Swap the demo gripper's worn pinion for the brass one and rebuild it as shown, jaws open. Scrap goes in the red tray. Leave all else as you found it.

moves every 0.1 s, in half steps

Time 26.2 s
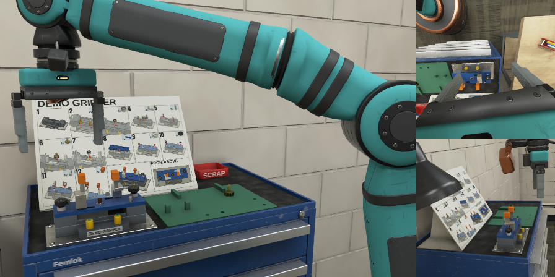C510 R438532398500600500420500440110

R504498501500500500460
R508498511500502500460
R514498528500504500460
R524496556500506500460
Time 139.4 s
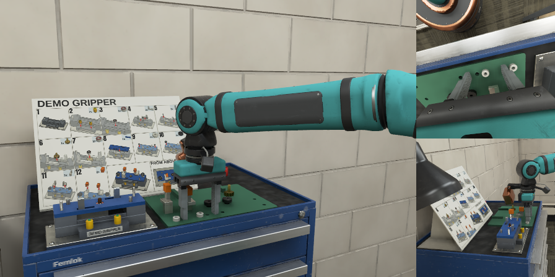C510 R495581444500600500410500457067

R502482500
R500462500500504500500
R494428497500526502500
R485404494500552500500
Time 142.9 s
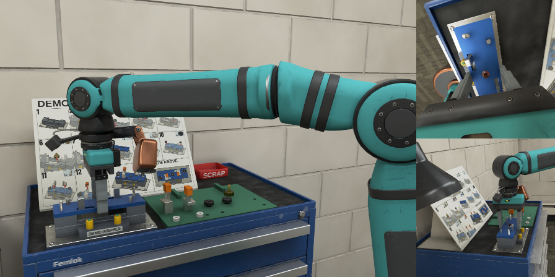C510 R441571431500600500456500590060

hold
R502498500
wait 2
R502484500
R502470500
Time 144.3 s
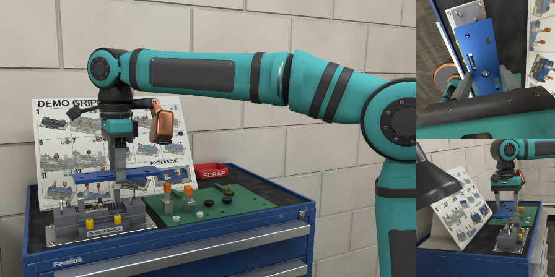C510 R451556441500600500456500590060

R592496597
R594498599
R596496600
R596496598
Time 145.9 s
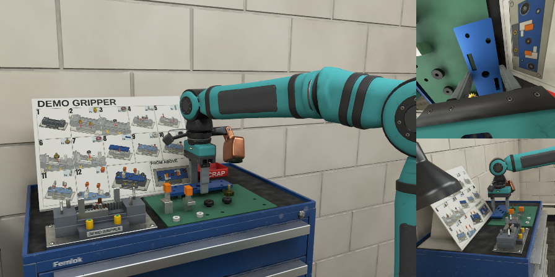C510 R493579486500600500456500590060

hold
hold
R500500498500500500514
R500500498500500500505
hold
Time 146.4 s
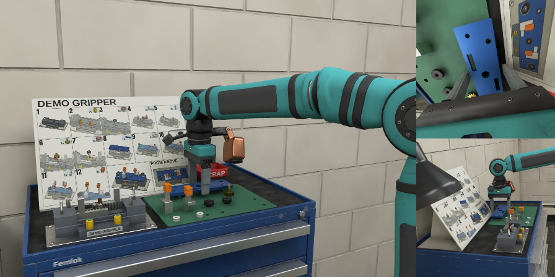C510 R493579486500600500456500590066

hold
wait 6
R500476498
R498452498
R491418491
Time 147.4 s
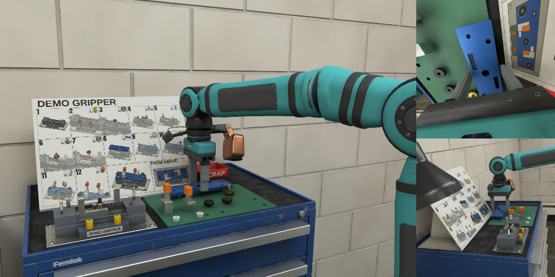C510 R492575486500600500456500590065

R481400477
R461402453
R440420432
R422450413
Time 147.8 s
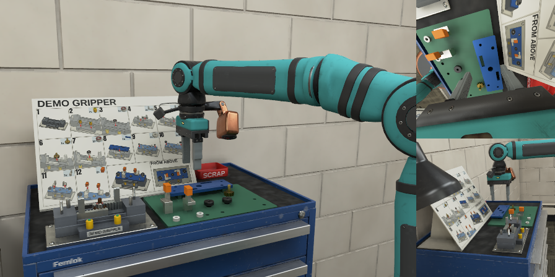C510 R486559479500600501456500590065

R411476405
R408492401
R408498399
R408500399
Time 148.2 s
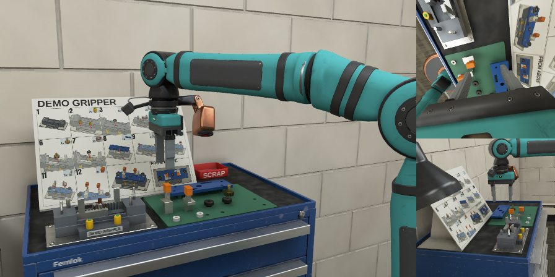C510 R470556462501600501456500590065

R408498399
R408498399
R410500399
R412506403
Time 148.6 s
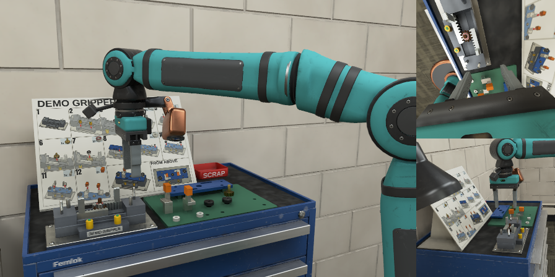C510 R454556444501600501456499590065

R419514411
R441526434
R466534460
R488526484
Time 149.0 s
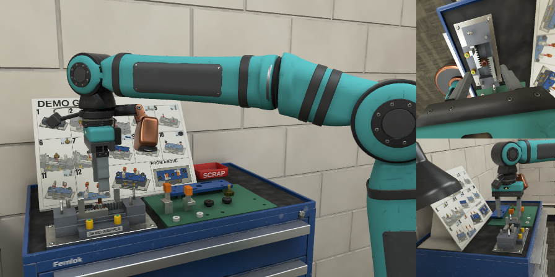C510 R442560432501600501456500590065

hold
R502502498
hold
hold
R502512498500500500462
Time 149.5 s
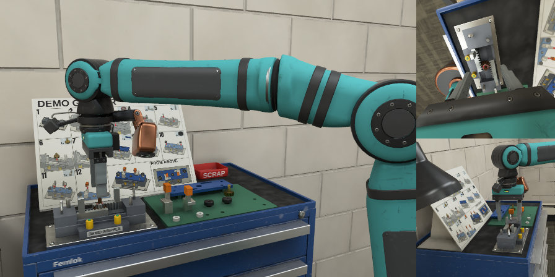C510 R441562431500600500456500590065

R502524500
R502532500
R504530501
R504526499
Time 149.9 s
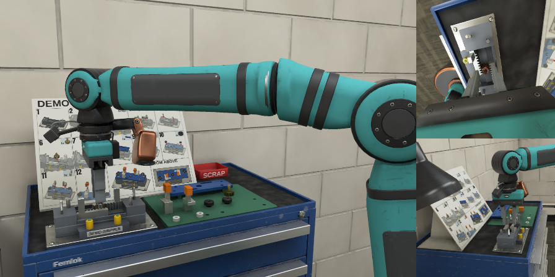C510 R441567431500600500456500590027

R502518498
R502510498
hold
hold
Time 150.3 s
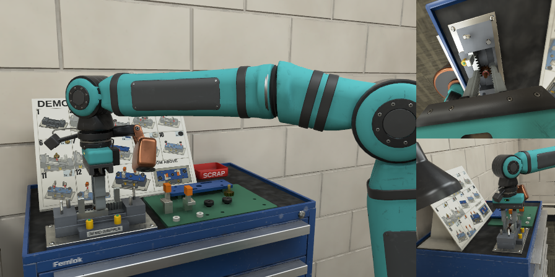C510 R441570431500600500456500590027

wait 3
R504498501
hold
R504496501
hold
hold
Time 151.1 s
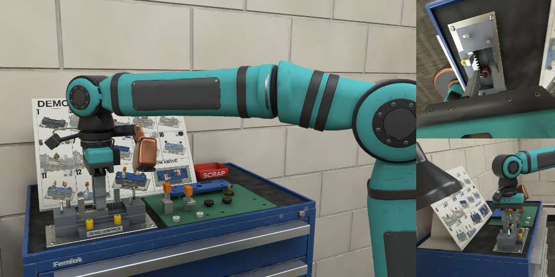C510 R441570431500600500456500590027

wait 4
R504498499500500500473
hold
hold
R502498500
hold
hold
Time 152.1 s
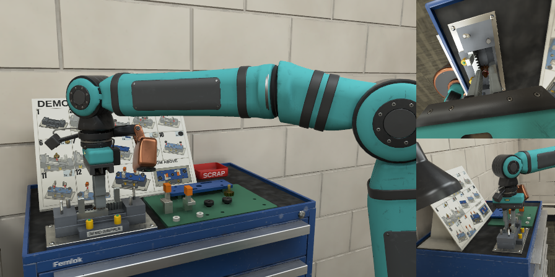C510 R441570431500600500456500590015

R502482500
R504464501
R506446501
R514440502
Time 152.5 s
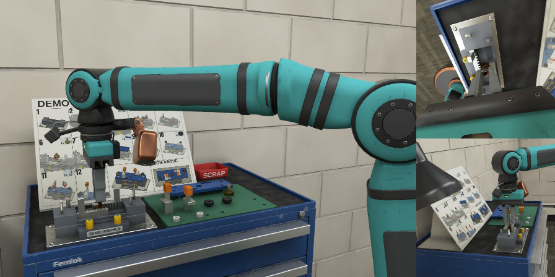C510 R441565431501600500456500590015

R539442510
R570450521
R601466530
R616482536
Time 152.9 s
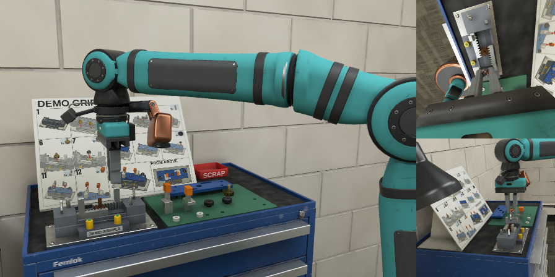C510 R451557434500600500456500590015

R624494537500500500500
R626496538
R626496538
R626496538
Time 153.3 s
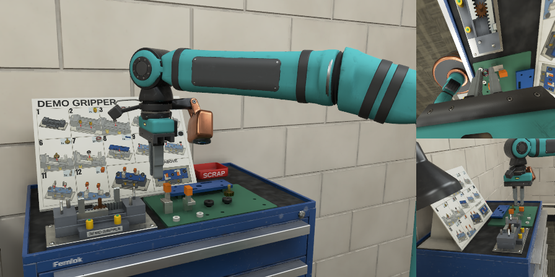C510 R473556441500600500456500590015

R625498540
R625500540
R623502539
R624506537
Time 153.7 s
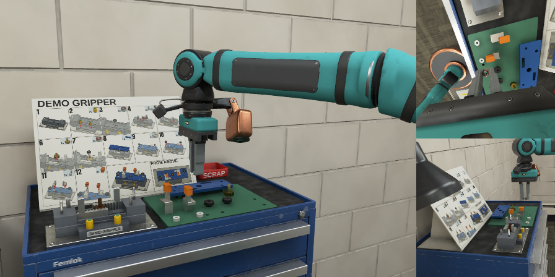C510 R495556448499600499456500590015

R616526534
R606552533
R579582524
R552600516
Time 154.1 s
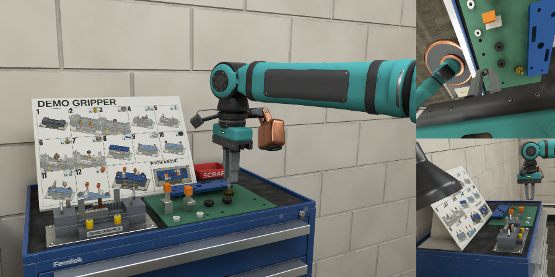C510 R514564454499600499456500590015

R525592506
R510568502
R502542498
R500526498
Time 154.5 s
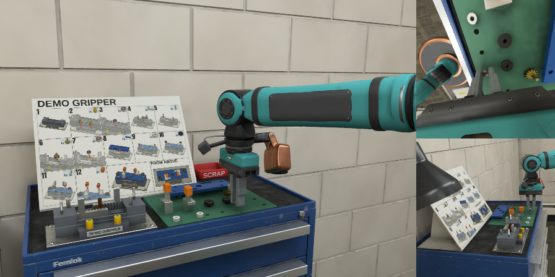C510 R517578455500600500456500590015

R502514498
hold
hold
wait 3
R498500498
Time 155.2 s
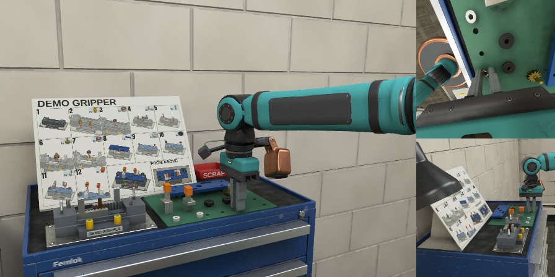C510 R517580455500600500456500590015

hold
hold
hold
R500500498500500500514
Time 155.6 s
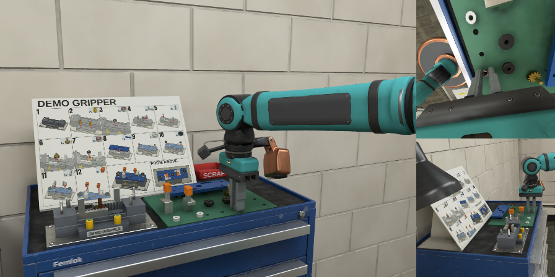C510 R517580455500600500456500590015

R500500498500500500509
hold
hold
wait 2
R502476498
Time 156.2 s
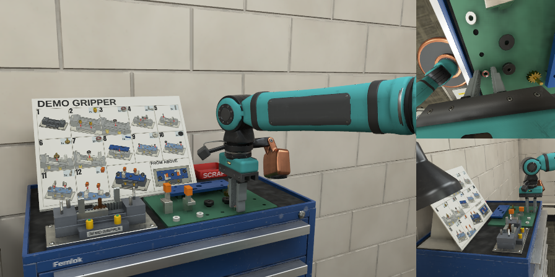C510 R517581455500600500456500590024

R500452498
R490418497
R477398490
R450396482
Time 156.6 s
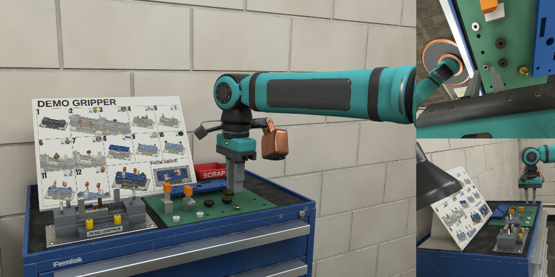C510 R514566454500600500456500590024

R423412474
R396442466
R380470461
R373488458
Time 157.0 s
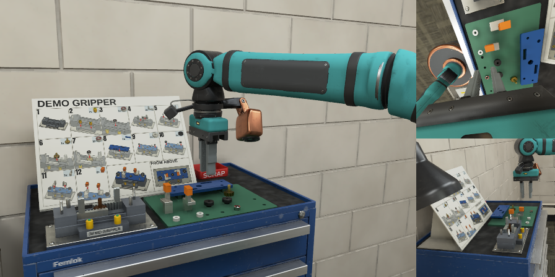C510 R496556449501600501456500590024

R371496458
R371500456
R371500456
R371500456
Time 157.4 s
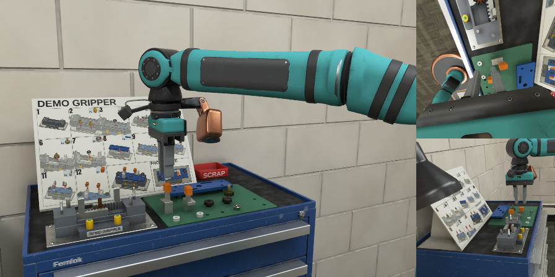C510 R473556441501600501456500590024

R371500458
R371502458
R375504459
R392522465
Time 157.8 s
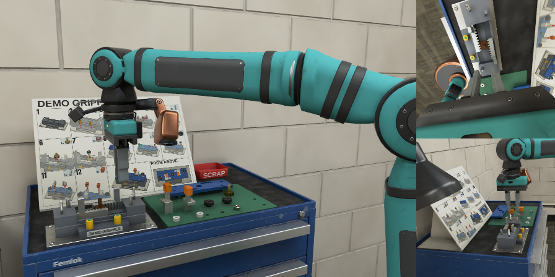C510 R450556434501600500456500590024

R415540471
R450556482
R479558493
R498548498
